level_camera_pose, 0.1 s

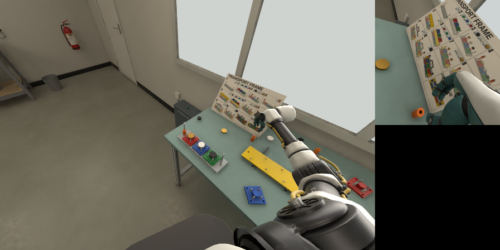R 419 611 587, -1 100 0, 6 0 100, 34, tips 15 22 124, 24 71 125, 6 71 125, -10 41 66, -21 39 60. Base. Head -22 45. Camera 1558, 0 71 71, 100 0 0
R605653397499600500506500600034t500500500i500500500m500500500r500500500l500500500 B500500500 E500500

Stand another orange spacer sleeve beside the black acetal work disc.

R606664397500600500506500600034
